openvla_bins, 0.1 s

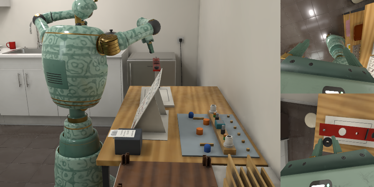R 84 -311 2127, 30 88 35, 28 27 -92, 28. L -447 -393 2196, 2 96 28, 85 13 -51, 110. Base. Camera 609, -2 -96 -28

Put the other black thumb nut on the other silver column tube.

128 128 128 128 128 128 0 128 128 128 128 128 128 255 132 130 127
